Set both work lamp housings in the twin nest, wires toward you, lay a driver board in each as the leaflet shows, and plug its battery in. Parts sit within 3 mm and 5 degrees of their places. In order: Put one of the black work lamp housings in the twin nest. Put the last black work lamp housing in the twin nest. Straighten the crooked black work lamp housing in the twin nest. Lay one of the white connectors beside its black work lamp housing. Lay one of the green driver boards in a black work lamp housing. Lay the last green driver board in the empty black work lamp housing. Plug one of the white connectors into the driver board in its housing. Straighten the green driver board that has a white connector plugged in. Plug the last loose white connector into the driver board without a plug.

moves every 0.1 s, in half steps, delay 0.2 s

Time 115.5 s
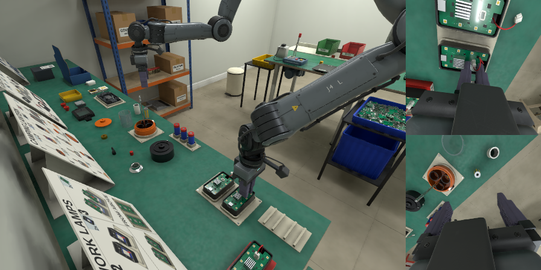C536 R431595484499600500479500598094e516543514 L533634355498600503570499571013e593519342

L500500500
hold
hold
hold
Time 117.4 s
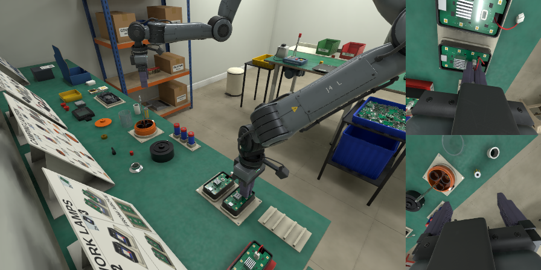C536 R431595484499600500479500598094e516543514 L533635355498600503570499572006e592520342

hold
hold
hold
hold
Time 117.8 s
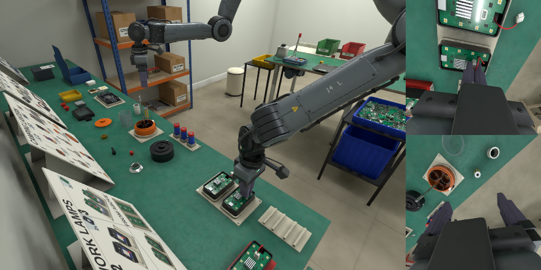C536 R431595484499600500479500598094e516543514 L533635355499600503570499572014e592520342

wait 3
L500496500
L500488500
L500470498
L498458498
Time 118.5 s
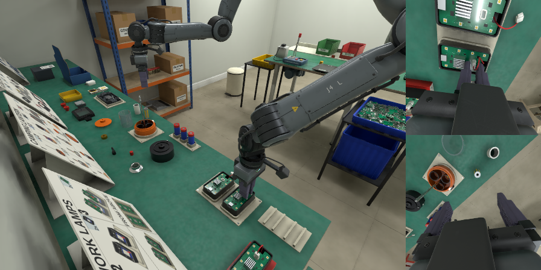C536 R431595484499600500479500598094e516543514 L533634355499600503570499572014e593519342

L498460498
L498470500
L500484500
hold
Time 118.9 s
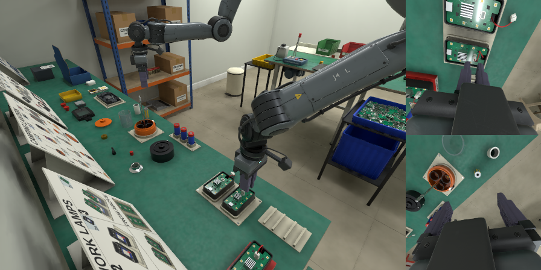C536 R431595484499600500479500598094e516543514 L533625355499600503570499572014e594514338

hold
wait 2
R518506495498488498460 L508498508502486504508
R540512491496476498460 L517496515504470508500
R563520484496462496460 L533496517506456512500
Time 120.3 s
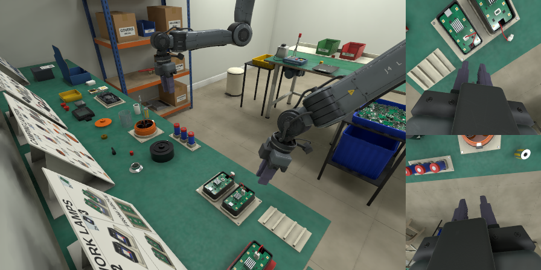C536 R464605476510599493418513556014e543549511 L549628364467594496490501600022e624510355

R544512490496472496500 L526512511499466514500
R520506493498486498500 L512506506498482508500
hold
hold
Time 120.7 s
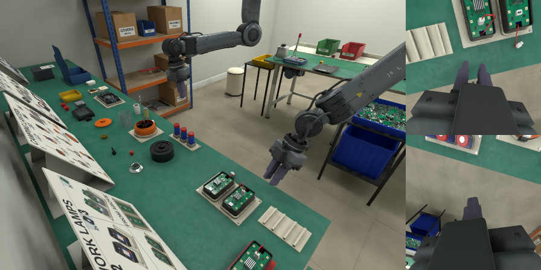C536 R476608473516598493406517530000e550549511 L556632367459589483459499591022e632513368

hold
hold
hold
L498500500
hold
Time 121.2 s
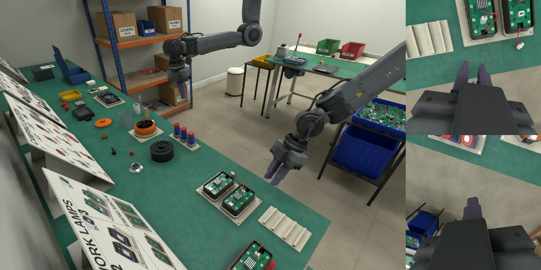C536 R477608473516598493406518530000e550549511 L556632367459589482458499591022e632513368

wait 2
L498500502
L496500502 B499501502
L492500504 B499501503
L492500504500502500500 B499502505
L486500509 B499503506
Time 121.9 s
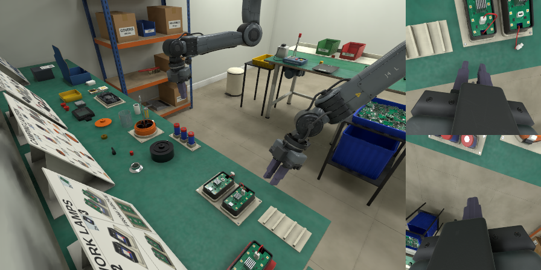C536 R477608472516598493406518529000e550549511 L556632367459589481458499591022e632514368

L484500509500504500500 B498504508
L482500509500504500500 B498504509
L480500511500504500500 B498505511
L475500515500506500500 B498506512
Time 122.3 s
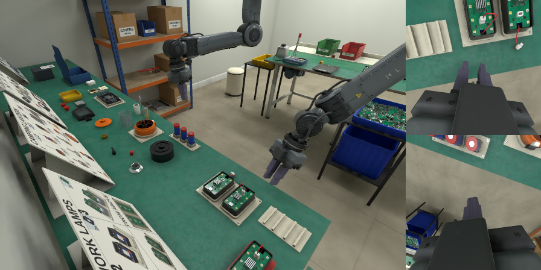C536 R478608469516598493405518527000e550549509 L556632367459589482458499591022e634516368

L475500515500506500500 B497506513
L471500517500506500500 B497507514
L469500519500506500500 B497508516
L467500517500506500500 B497508517
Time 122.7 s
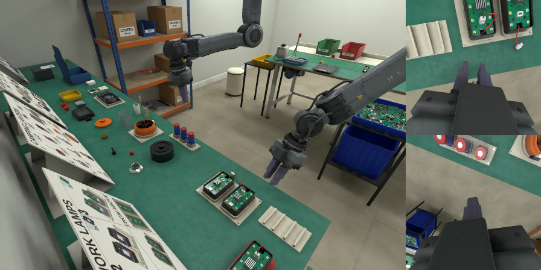C536 R480608463517598494404518523000e550549506 L555632368459589482458499591022e637519369

L465500519502508500500 B496508518
L463500523500508500500 B496509519
L461500523500508500500 B496510520
L459500524500508500500 B496510521
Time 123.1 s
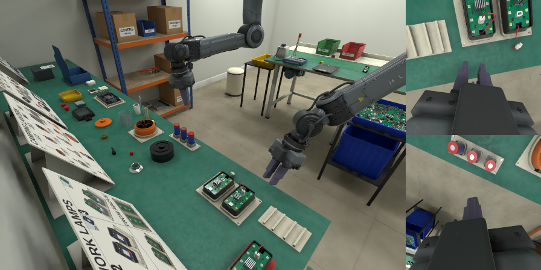C536 R482608454517598495403518518000e550549501 L555632368459589482458499591022e641523370

L459500524500510500500 B495510522
L457500528500510500500 B495510522
L457500526500508500500 B495511522
L453500526500510500500 B496511523
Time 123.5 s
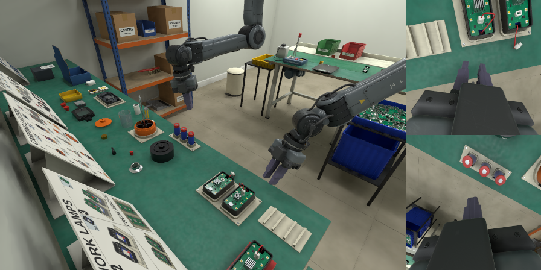C536 R486608444517598496402518511000e551549496 L555632368459589482458499591022e646528373

L455500526500510500500 B496511524
L455500528500508500500 B495511524
L455500530500510500500e472520499 B495511524
L455500528500510500500 B495511524
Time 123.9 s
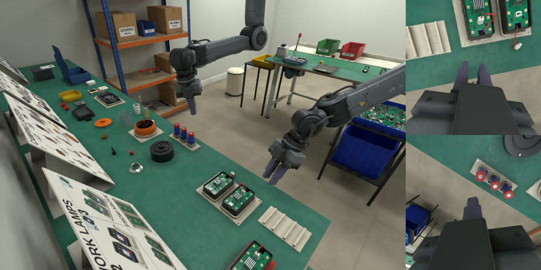C536 R491608434517598497402518504000e552549490 L555632368459589482458499591022e649533375

L453498526500510500500 B495511524
L453500530502510500500 B495511523
L455500528500510500500 B495511523
L455500526500508500500 B495511523
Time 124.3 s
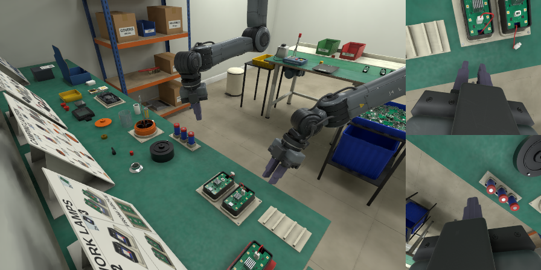C536 R497608424518598499402518497000e553549484 L555632369459589482459499591022e652537377

L457500526500508500500 B495511522
L459500524500510500500 B496510522
L459500524500510500500 B496510521
L459498524500508500500 B496510520
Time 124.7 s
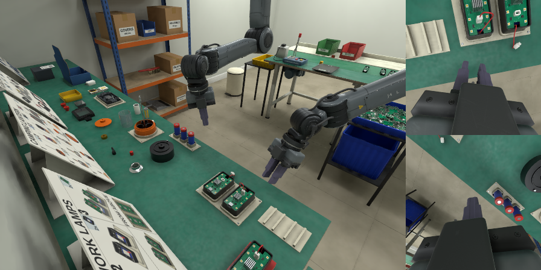C536 R503608414518598500402518490000e555549479 L555632368459589482459499591022e654541380

L463500523500506500500 B496509519
L467500521500506500500 B496508519
L465500521500508502500 B496508518
L469500517500508500500 B497508516
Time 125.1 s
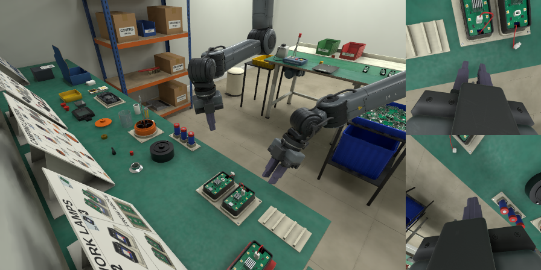C536 R509608407518598501403518484000e557549474 L555632369459589482458499591022e655544382

L473500515500506500500 B497508515
L473498517500506500500 B497507514
L477500517 B497506512
L478500513500504500500 B498505511
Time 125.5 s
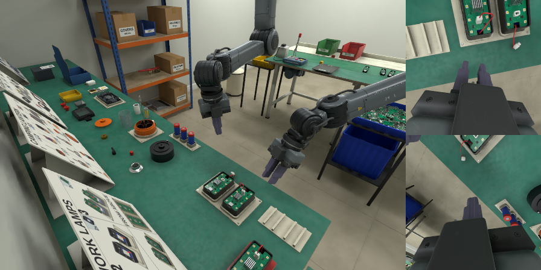C536 R514608401518598502404518479000e559549470 L555632369459589482459499591022e656546384

L478500511 B498504510
L484500509500504500500 B499504508
L488500508 B499503506
L490500504500502500500 B499502505
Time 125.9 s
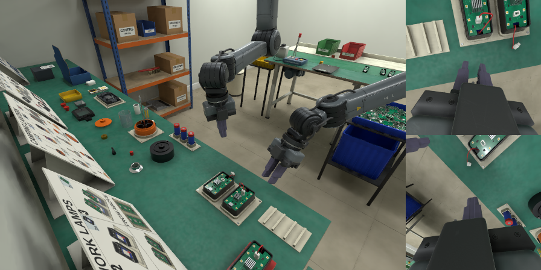C536 R517608398518598502404518476000e560549468 L555632369459589482459499591022e657547385

L492500504 B499502504
L496500502
hold
hold
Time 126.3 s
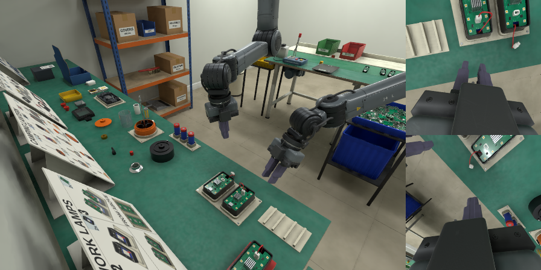C536 R519608396518598502405518475000e560549467 L555632369459589482458499591022e657547385

hold
hold
hold
R500504500 L500498500
R500512500e500512500 Le506510500
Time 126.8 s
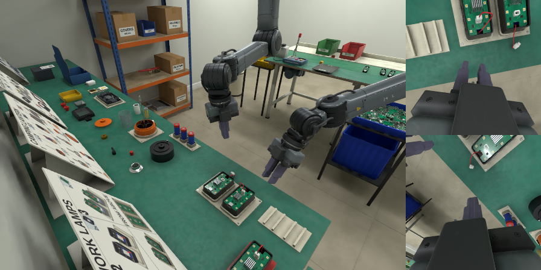C536 R519608396518598502405518475000e560549467 L555632369459589482458499591022e657547385

R500520500e500522500 Le508520498
R500526500e500530500 Le510526498
R500530500e500532500 Le512530498
R500534500e500536500 Le512532496
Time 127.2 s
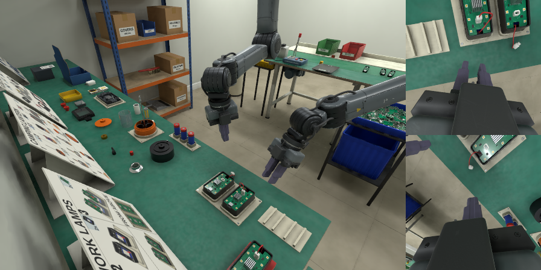C536 R519613396518598502405518475000e560553467 L555632369459589482458499591022e658551385

R500534500e500536500 Le510532496
R500532500e500532500 Le508530498
R500526500e500528500 Le506526498
R500520500e500522500 L500502500e504520496
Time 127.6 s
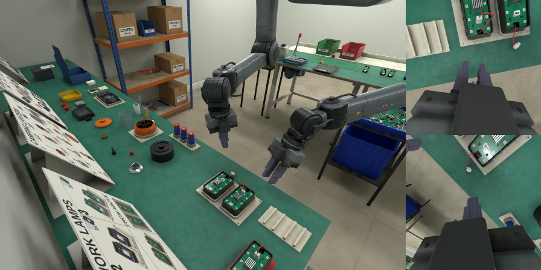C536 R519620396518598502405518475000e560560467 L555632369459589482458499591022e661558384

R500514500e500514500 Le502512498
hold
hold
R504512492
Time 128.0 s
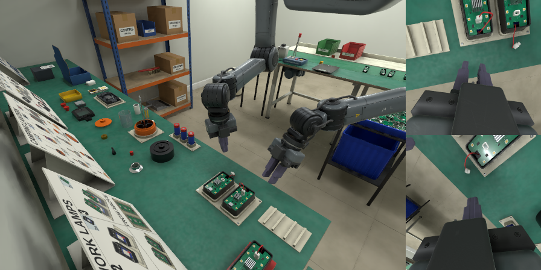C536 R519623396518598502405518475000e560564467 L555632369459589482458499591022e661561384

R509526482
R515540471
R519548465500498502500
R517546469
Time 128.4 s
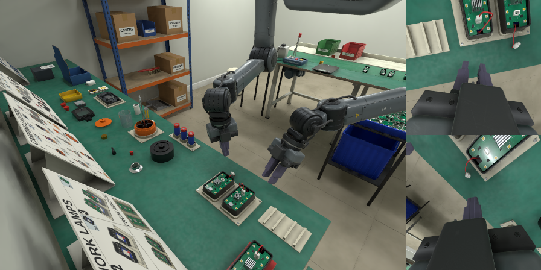C536 R521629392518598503405518475000e558564466 L555632369459589482458499591022e661561384

R509538478
R504530488
R502520496
R500510500
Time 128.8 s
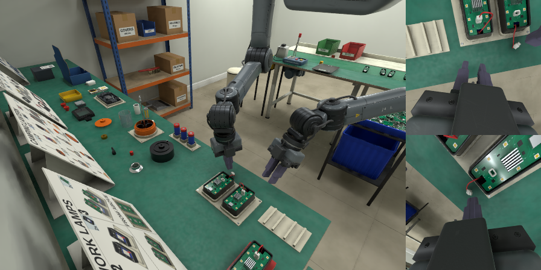C536 R523638387517599503405517475000e553563463 L555632369459589482458499591022e661561384

hold
hold
hold
R502502502500508502500
R502506502498518506500
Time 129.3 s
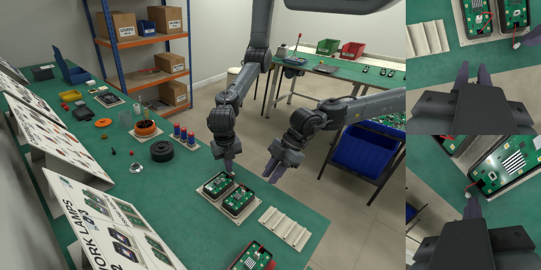C536 R523639387517599503405517475000e553563463 L555632369459589482458499591022e661561384

R502508502498526510500
R502508502498528510500
R500506500498520508500
R498508500500512508500
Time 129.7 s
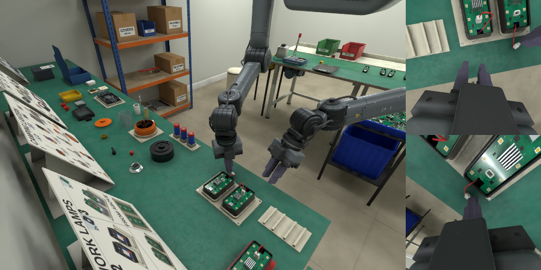C536 R524640388512599500401512489000e553564467 L555632369459589482458499591022e661561384

R496508500500506508500
R498512502500502506500
R500512502500500504500
R498510500
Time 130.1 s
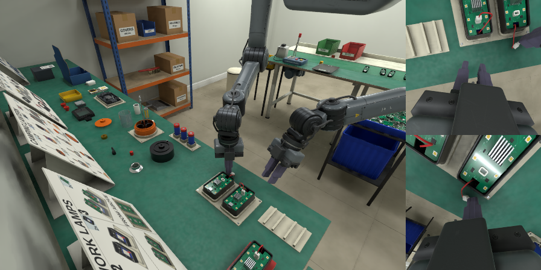C536 R523642388506600499400506497000e551564469 L555632369459589482458499591022e661561384

R498508500500498494500
R504504502499496486500
R506502504499494482500
R506502504501492480500
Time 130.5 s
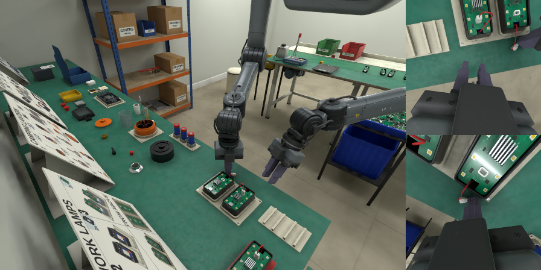C536 R523644388508600499400508496000e552564467 L555632369459589482458499591022e661561384

hold
hold
R500500502500500498500
hold
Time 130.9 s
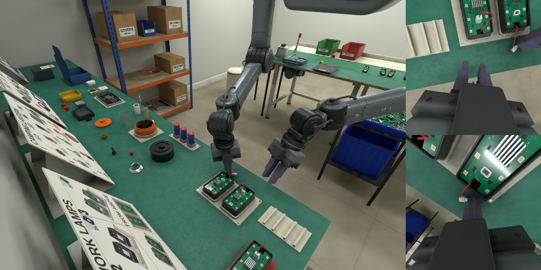C536 R524644388518598500402518492000e554563463 L555632369459589482458499591022e661561384

R500500498500500500500
R500500500
hold
hold
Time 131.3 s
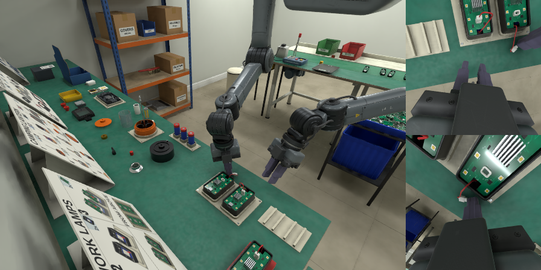C536 R524644388519598500402519492000e554563463 L555632369459589482458499591022e661561384

L492502504496504510504
L482502511493506520500
L475504517489510530500
L465504521485514541500
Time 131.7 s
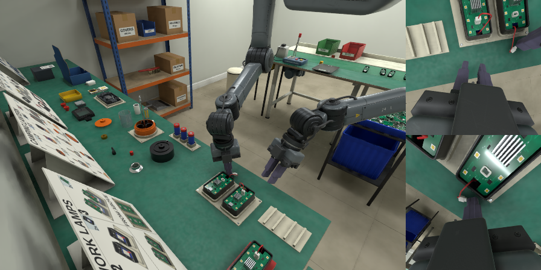C536 R524644389519598500402519492000e555563463 L553633369454587481460499592022e663560384

L461506525484516545500
L461506527486516545500
L465506527486514545500
L471508527488514544500
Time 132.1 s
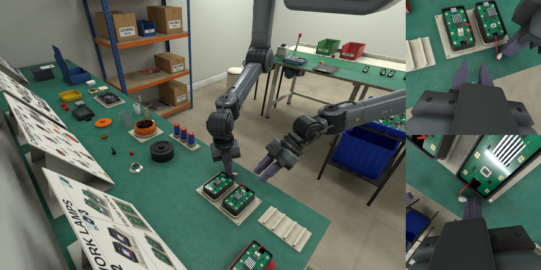C536 R524644389519598500402519492000e555563463 L546634374428567479470498596026e664560384

L475514533490516542500
L479518533491516540500
L483520531493514536500
L483518525495510530500
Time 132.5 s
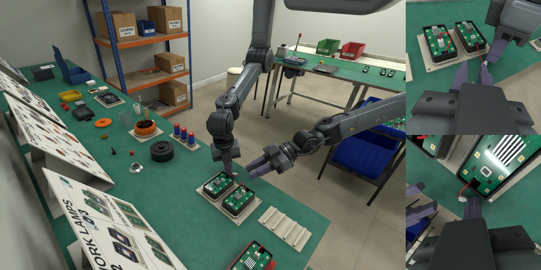C536 R524644389519598500402519492000e555563463 L540637381409538484482499598026e658562385

L480512513497506518500
L476506503498502508500
L480504499500500504500
L488502498500500504500
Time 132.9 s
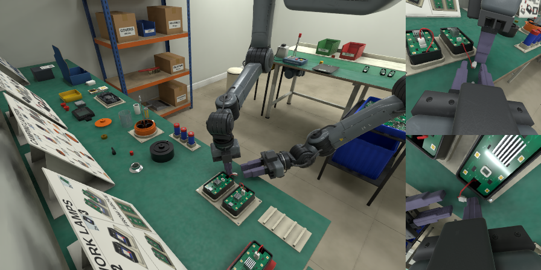C536 R524644389519598500402519492000e555563463 L536641385403519489489500599026e648564387

L496502500
hold
hold
hold
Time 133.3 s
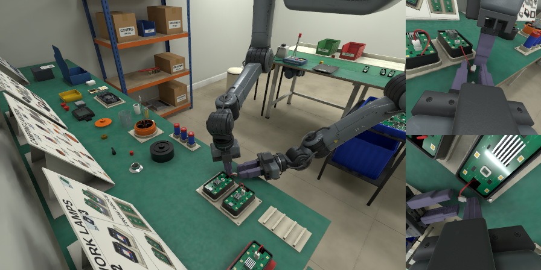C536 R524644389519598500402519492000e555563463 L533642385402517489489499599026e646564388

hold
L496500498
L492500498
L488502498
L488502498
L492502498
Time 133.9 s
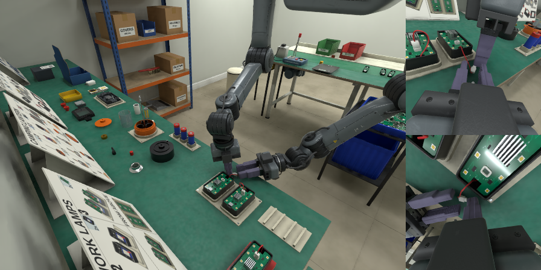C536 R524644389519598500402519492000e555563463 L532642385402517489489499599026e644564388

L494502500
hold
hold
L500500498500500500480
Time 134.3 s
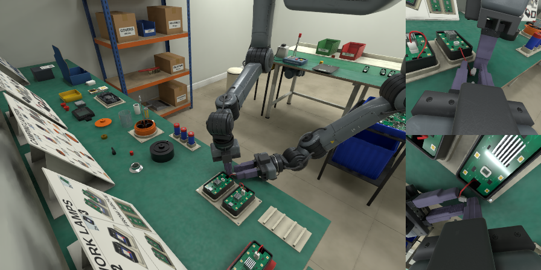C536 R524644389519598500402519492000e555563463 L530642384402517489488499599026e642564388

hold
L500500500
hold
hold
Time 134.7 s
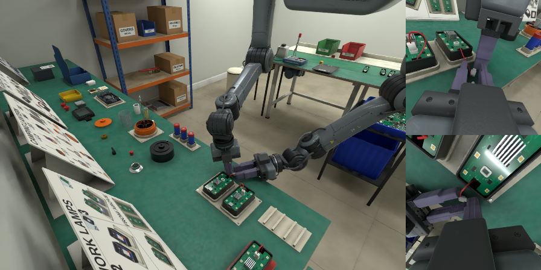C536 R524644389519598500402519492000e555563463 L530642384402517489489500599023e642564388

hold
hold
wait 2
Re488502502
Re478502503
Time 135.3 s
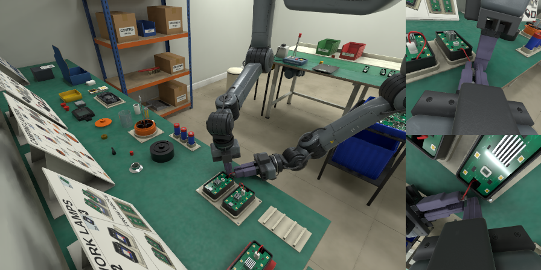C536 R524644389519598500402519492000e555563463 L530642384402517489488499599010e642564388

Re478500501
Re478498499
Re476498497
Re476500497
